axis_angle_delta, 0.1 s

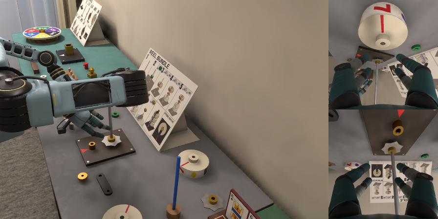R 375 -60 133, 69 -15 -70, 22 98 1, 55, tips 18 -36 131, 19 36 131, -19 35 131, -19 -35 131. L 409 172 102, 18 -66 -73, 96 26 0, 55, tips 18 35 131, 19 -36 131, -19 -35 131, -19 35 131. Base. Camera -70 -842 768, 59 61 -53, 74 -67 5

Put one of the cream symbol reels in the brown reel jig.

right position: 1.4 -5.8 1.4; rotation: -0.09 0.97 0.21 1.3; thumb: 0.0 0.0 0.0; index: 0.0 0.0 0.0; middle: 0.0 0.0 0.0; ring: 0.0 0.0 0.0
left position: 0.0 -0.1 0.0; rotation: 0.99 0.13 0.06 0.2; gripper: 5.5; thumb: 0.0 0.1 -0.1; index: 0.0 -0.1 0.0; middle: 0.0 0.0 0.1; ring: 0.0 0.0 0.1
base: 0.0 0.0 0.0
